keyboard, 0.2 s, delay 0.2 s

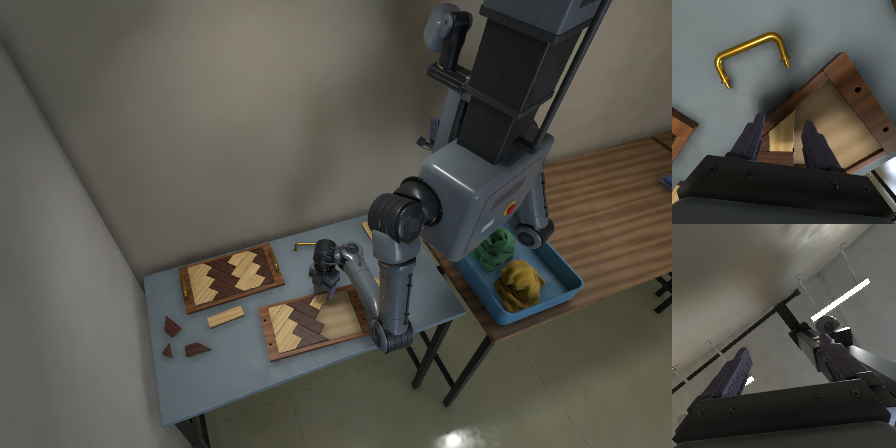R 370 748 1132, -21 -98 4, -69 12 -72, 94. L 4 1253 798, -1 100 0, 80 0 -60, 52. Camera 1305, 3 75 66, 100 -4 0

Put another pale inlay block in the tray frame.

L> d12 f1 w19 e9
